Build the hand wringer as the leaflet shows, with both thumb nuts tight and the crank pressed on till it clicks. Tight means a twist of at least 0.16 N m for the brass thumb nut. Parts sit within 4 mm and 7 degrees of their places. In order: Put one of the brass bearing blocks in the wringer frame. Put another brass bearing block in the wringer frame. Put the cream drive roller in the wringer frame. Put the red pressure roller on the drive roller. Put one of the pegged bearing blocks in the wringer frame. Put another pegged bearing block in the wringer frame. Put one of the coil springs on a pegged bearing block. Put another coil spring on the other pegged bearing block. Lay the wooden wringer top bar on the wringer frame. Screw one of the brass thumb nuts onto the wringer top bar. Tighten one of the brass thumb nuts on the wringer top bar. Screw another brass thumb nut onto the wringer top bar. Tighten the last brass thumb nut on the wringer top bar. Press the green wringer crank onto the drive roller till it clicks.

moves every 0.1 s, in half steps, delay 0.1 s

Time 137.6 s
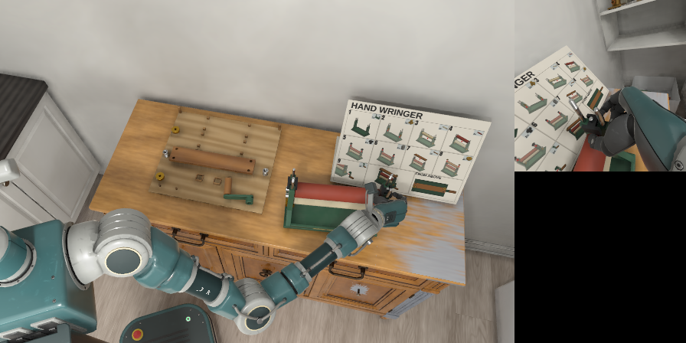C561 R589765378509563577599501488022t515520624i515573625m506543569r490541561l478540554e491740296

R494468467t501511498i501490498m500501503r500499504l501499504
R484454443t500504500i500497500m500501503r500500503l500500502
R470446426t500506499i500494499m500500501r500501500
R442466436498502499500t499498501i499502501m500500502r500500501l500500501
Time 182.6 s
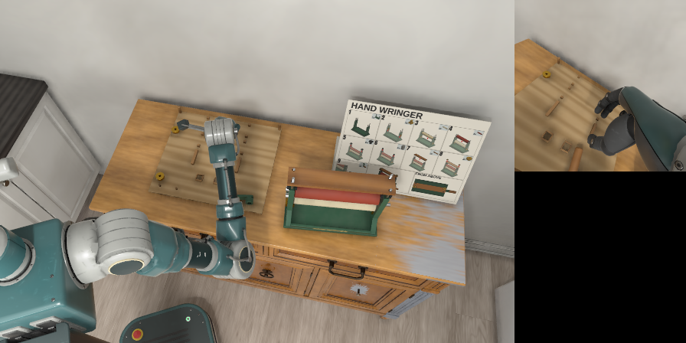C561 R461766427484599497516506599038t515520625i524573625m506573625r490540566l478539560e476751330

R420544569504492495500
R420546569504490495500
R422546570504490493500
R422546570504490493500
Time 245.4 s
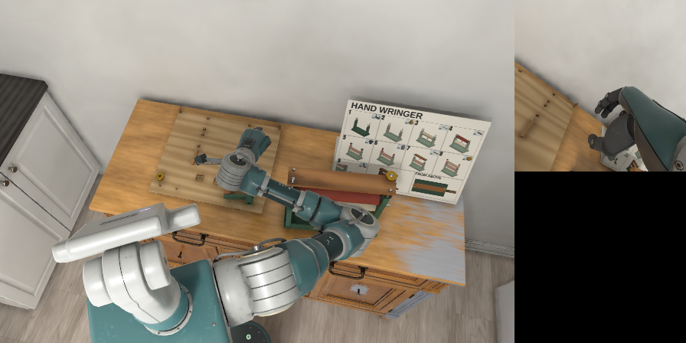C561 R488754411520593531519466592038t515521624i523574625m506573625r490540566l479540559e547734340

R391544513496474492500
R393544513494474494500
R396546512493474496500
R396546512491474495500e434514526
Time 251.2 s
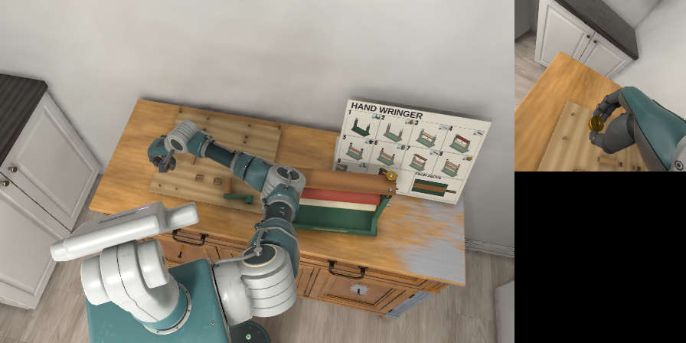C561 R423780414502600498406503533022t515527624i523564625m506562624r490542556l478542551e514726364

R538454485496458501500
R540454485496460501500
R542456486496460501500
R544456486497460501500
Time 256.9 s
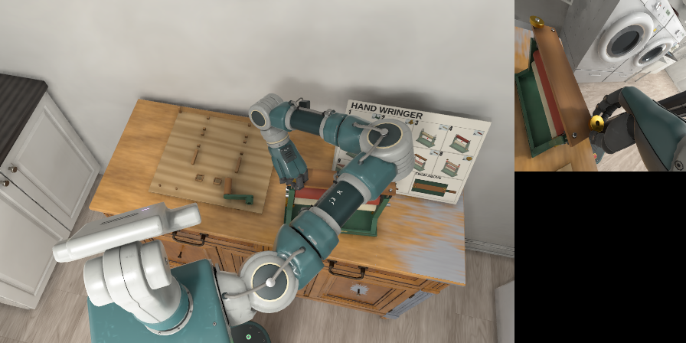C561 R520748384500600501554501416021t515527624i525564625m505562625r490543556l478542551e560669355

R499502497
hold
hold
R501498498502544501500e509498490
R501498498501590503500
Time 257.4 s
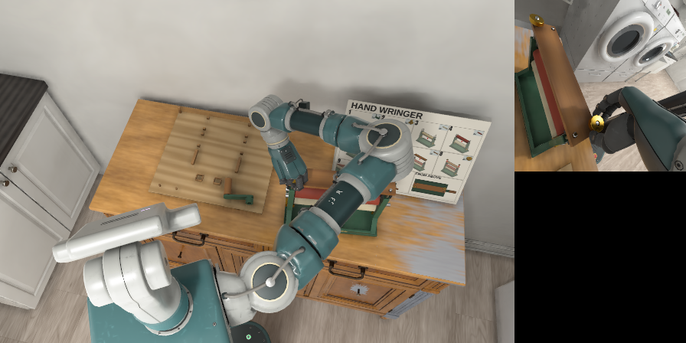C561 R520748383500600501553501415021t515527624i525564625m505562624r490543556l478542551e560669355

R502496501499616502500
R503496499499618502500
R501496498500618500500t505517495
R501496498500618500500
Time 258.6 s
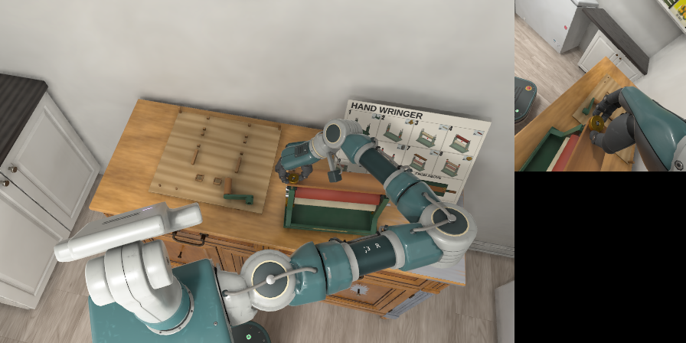C561 R521748385500600500403500525022t514527624i525564625m505563625r490543556l478542551e584684309

R497496495500588500500t506517495i497487496m501494498
R497496497500584500500
R495496496500580500500
R495496494502580501500
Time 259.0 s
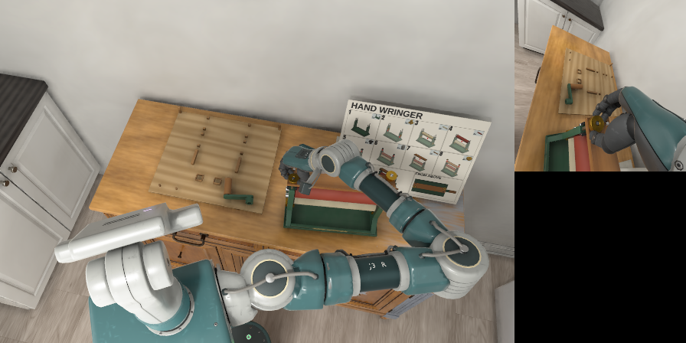C561 R521748385499600500434499575022t515527624i524564626m506562625r490543556l478542551e585684301

R494496494503580499500
R493496496501582498500
R493498496500586500500e494506540
R494496498502592501500e488500565
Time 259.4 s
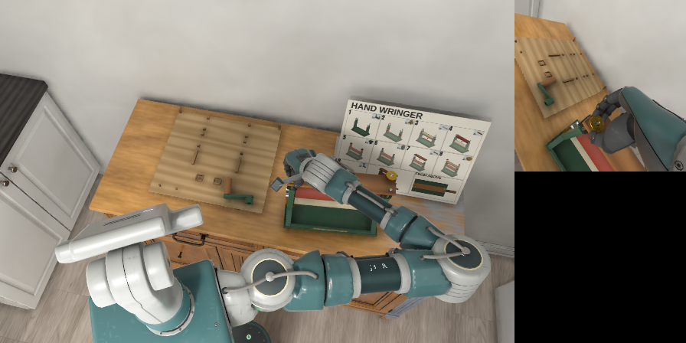C561 R521748384499600500483500599022t515527624i524564626m506563625r490543556l478542551e585684305

R494496498502600501500
R494498498501608498500
R494496498499614497500
R496496499499618497500
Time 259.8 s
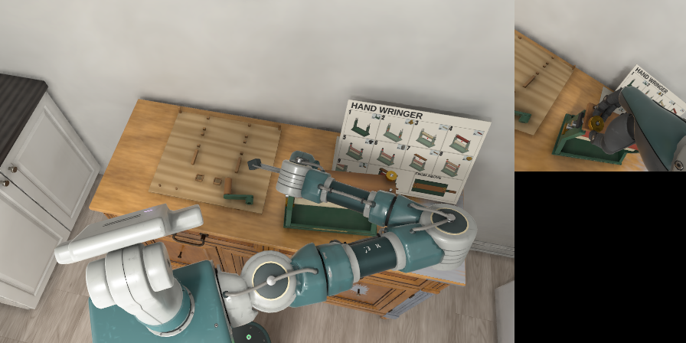C561 R521748384498600501550500586022t515527624i524564626m506563625r490543556l478542551e579680327

R496496501499618497500e433470624
R496496499501618498500
R496496499501608498500e446482573
R496496499500568500500
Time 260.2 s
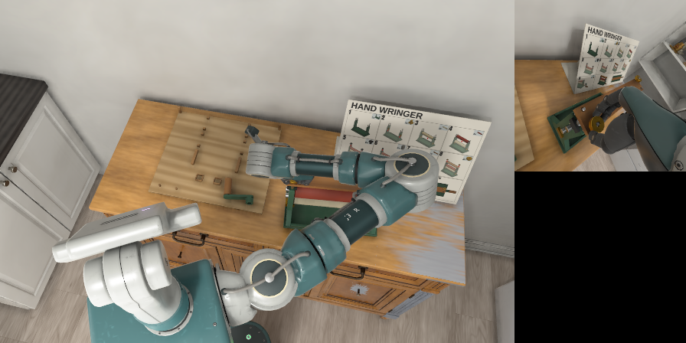C561 R521748384499600502597501524022t516526624i524563625m506563625r490543556l478542551e567675348

R498496499498528499500
hold
Rt503517496i498489497
Rt503516496i498490497m500494498
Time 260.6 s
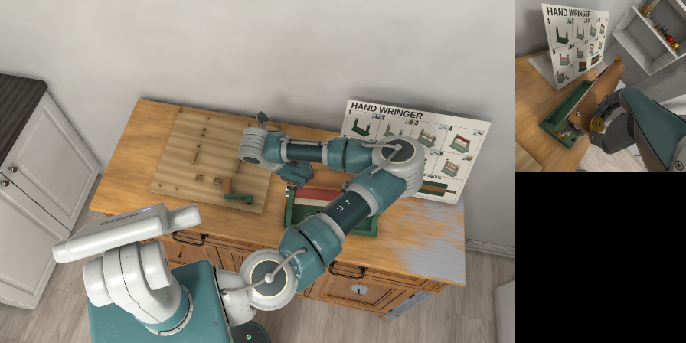C561 R521748384499600501600501503022t516526624i524563625m506563625r490543556l478542551e566675349

Rt501508498i499495498m500497499
R496496499t501500500i500500499m500501500
R496496499499498497500t500499500i500501500
Rt501499500i500502500m500502500
R496498499498470499500t500498500i500502500m500502500
R499500497500426500500t500497500i500503500m500503500
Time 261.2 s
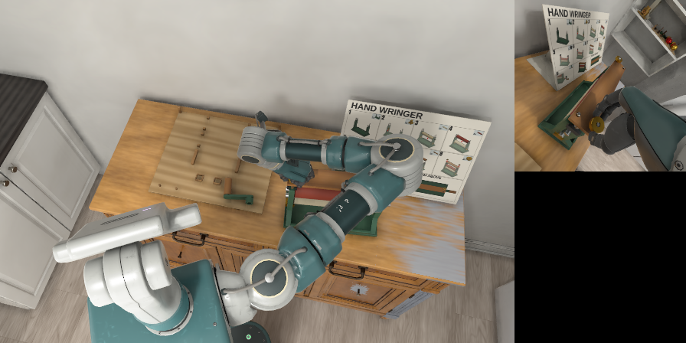C561 R521748384500600500600500504026t516524624i524565625m506566626r490543556l478542551e566675349

R499500496499392502500m500502499
R500498494501382503500t500499500i500502500m500502499r500500501
R497496497501380503500t500501500i500503500m500502500r500499502l500499501
R497498497502380501500r500498506l501498505
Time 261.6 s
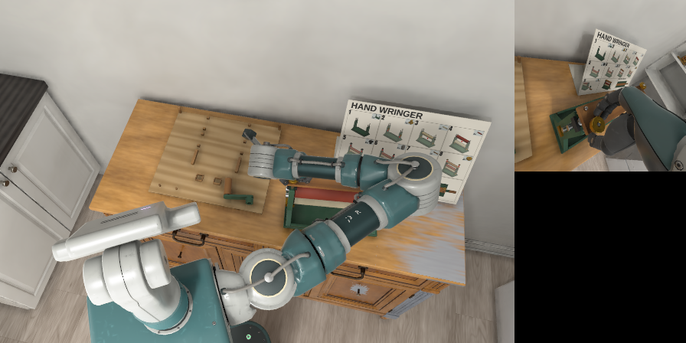C561 R521748384499600499573501569032t516522624i524568625m506569625r490543556l478542551e578679331

R496498499502384501500r500499504l500498504
R499498497502390501500l501498505e533530366
R499498497501398503500r501498504l501499504
R498500499501408503500l501500504
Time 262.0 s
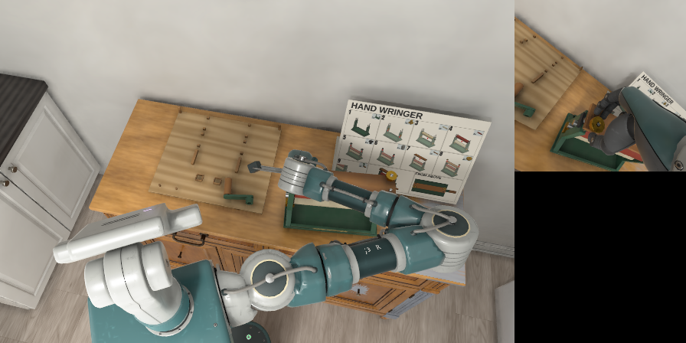C561 R521748384500600499503501600032t516523624i524571625m506570625r490541561l478539556e585684307

R498500499501414503500r500499503l500500502e507498452
R498498499501418503500t499500500r500500502l500500501
R498498499501420504500r500501501e500496494
R498498499499420502500r500501501
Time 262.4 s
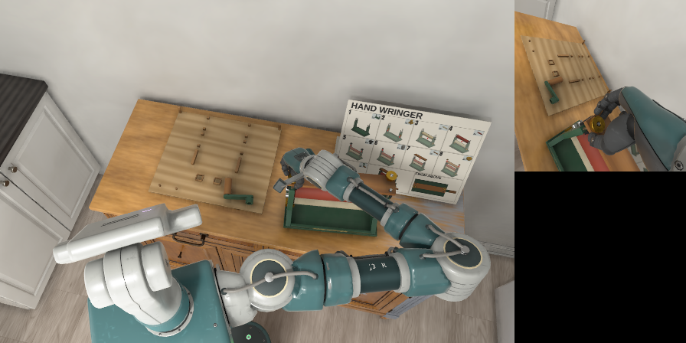C561 R521748384500600500447500585032t515523624i524571625m506570625r490539565l479539559e585683302

R496498501499418502500
R496500499499412502500
R496498499501406503500
R497498497501396503500
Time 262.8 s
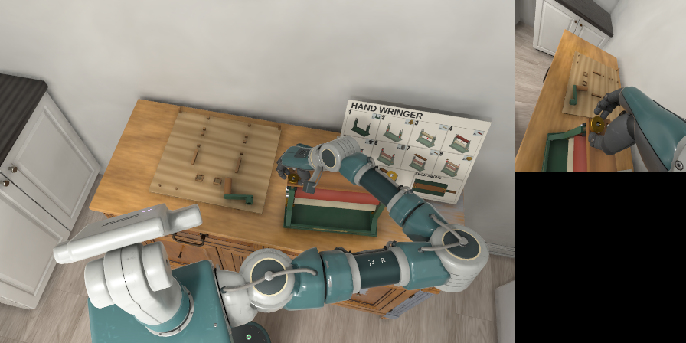C561 R521748384500600500410500543032t515523624i524571625m506570625r490540566l479539559e584682310

R497498497499388502500
R497500497499382502500
R497500497499378502500
R497498497500378500500
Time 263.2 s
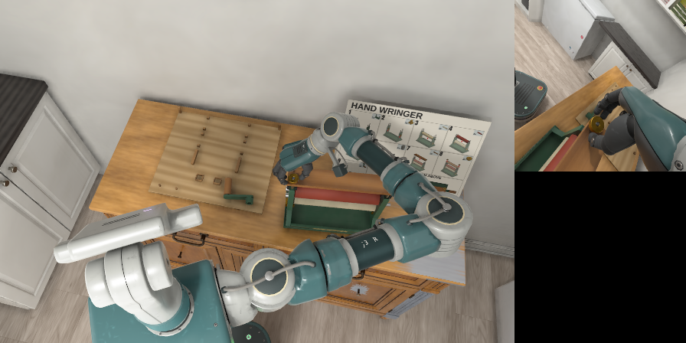C561 R521748384499600501405499468032t515523624i524571625m506570625r490540566l479539559e579679329

R499498496498378499500
R499500496498380499500
R499500496500380500500
R499500496501380498500
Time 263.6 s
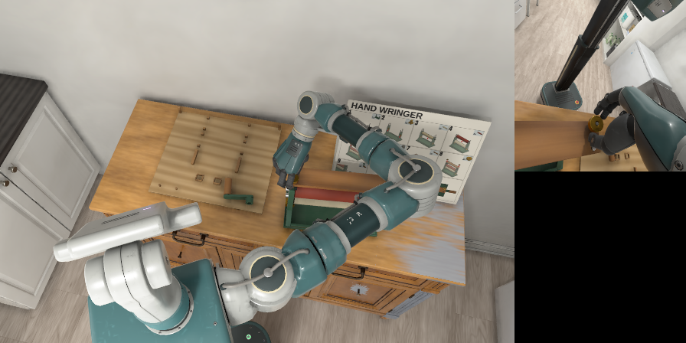C561 R520748384498600500460499409032t515523624i524571625m506570625r490540566l479539559e569679345

R502498494501378498500
R501500496501378498500
R501500496501380498500
R501500498501412498500
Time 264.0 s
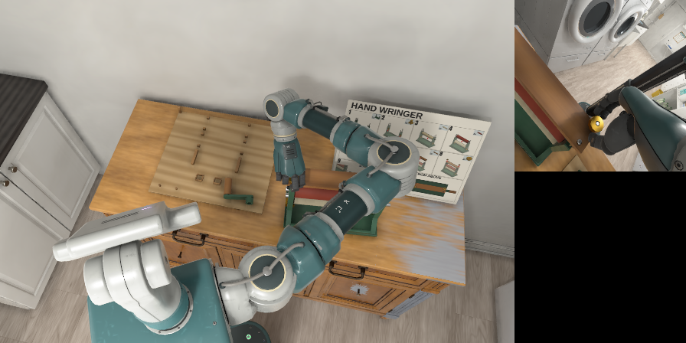C561 R520748384498600500540500408032t515523624i524571625m506570625r490540566l479539559e563679353

R501498498501456498500
hold
R499500497
hold
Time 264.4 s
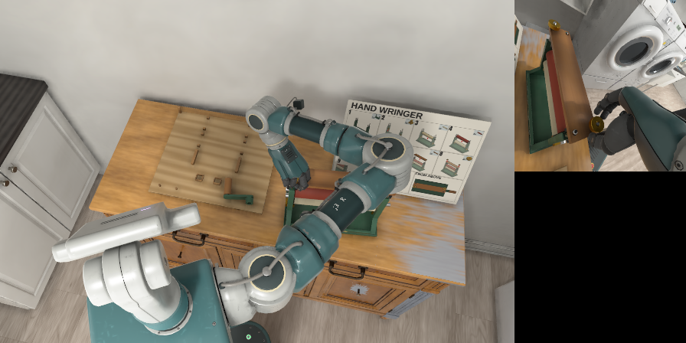C561 R521748384499600499565500424032t515523624i524571625m506570625r490540566l479539559e562679353

hold
Rt500501500i500499500m500499500
R499500496502502501500t500505500i500495500m500495500
hold
Rt500505500i500495500m500495500
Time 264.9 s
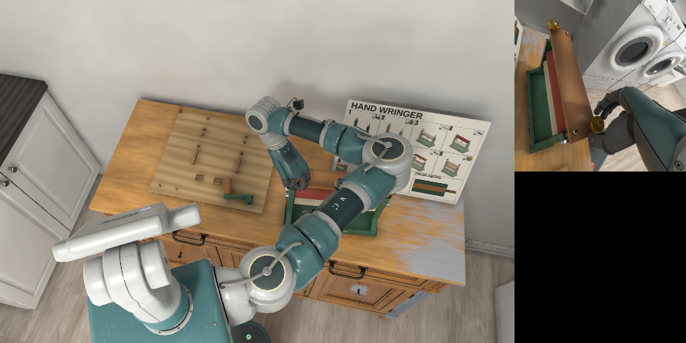C561 R520748384499600500565501424027t515525624i524568625m506567625r490540566l479539559e562679353

R499500497503500499500t500499500i500494500m500499500
R497500497503508499500i500497500
R497500497502546501500t501508498i499497499m500496498
R497500497500590500500t501516496i498495498m500493497r500500497l500500498
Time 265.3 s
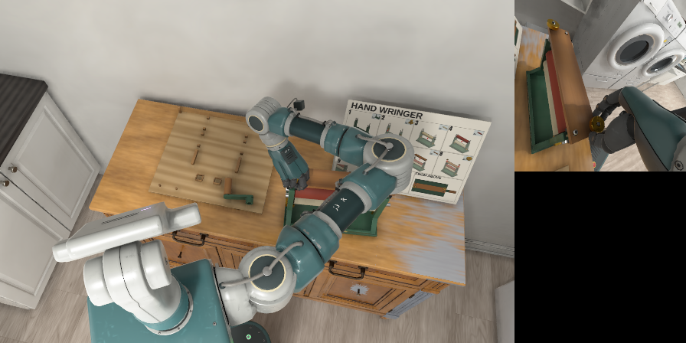C561 R520748384500600501561501421026t515524625i525565626m506566626r490540566l479539559e563680353

R499500497500614500500l501500497
R499498497500620500500t502513497i499493498r500500497e532500464
R497498497499620502500t502514497i499492498m499493498r500500497l501501497
R497498497499620502500t503515496
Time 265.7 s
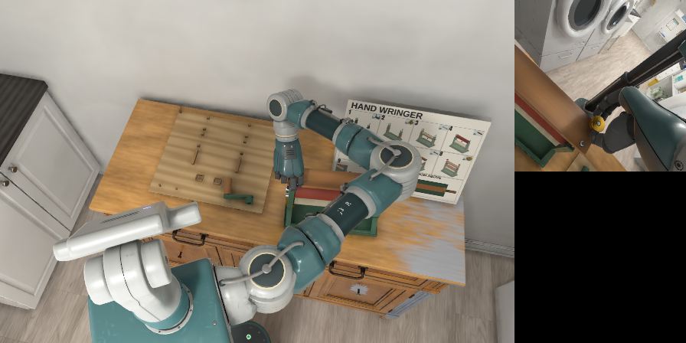C561 R520748384500600501489501401022t514528624i524565626m507565625r490540563l479539557e568680346

R497498497502618501500t502517495i498491497m499492497r500500497l500500498
R497498497502618501500t502517495r500500497l500500498
R497498497500620500500l500500498
R497498497500620500500r499501498l500501498
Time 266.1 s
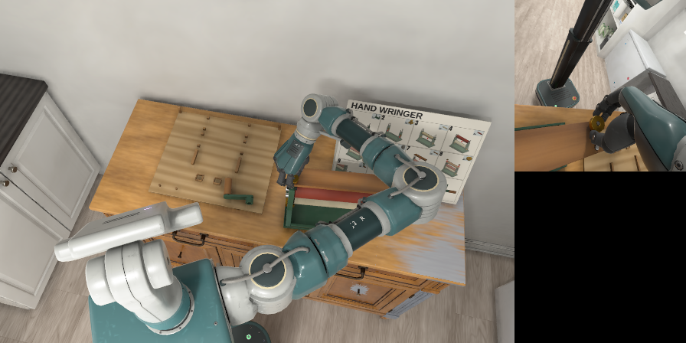C561 R521748384500600501419500441022t515527624i524564625m506564625r491540559l479540554e578680331

R496498499500620500500
R496498499502618501500e531494401
R496498499502608501500m500494498r500501499l500501499
R496498499502598501500
